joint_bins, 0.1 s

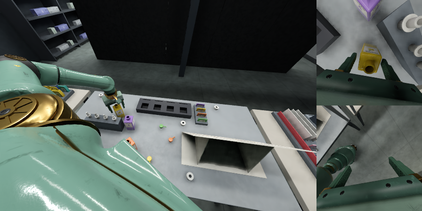R joints 109 13 67 106 23 131 8, 200 -583 439, 0 0 -100, 0 -100 0, 110. L joints 93 93 -126 98 101 -63 -85, 285 554 82, -1 0 -100, -94 33 1, 72. Torso joints 402. Base. Head 39 49. Camera 106 50 636, 51 42 -75, 63 -77 0

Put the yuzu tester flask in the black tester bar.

128 128 128 128 128 128 128 255 128 128 128 128 128 128 128 167 128 128 128 128 128 128
